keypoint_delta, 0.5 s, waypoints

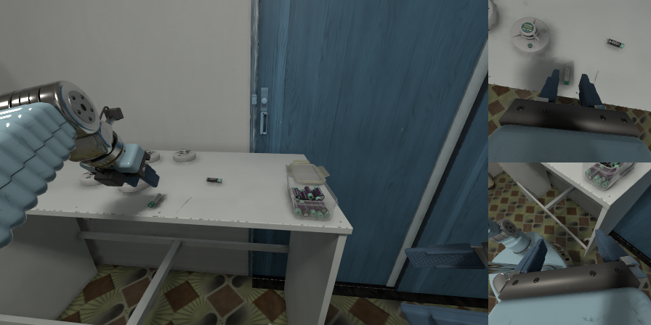R 237 245 172, -57 63 53, 65 -4 76, 94. L -238 197 390, 4 76 65, 100 0 -6, 40. Camera 1197, 0 36 93, 100 0 0

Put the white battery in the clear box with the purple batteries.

R500500500 L503543522499501502490501499
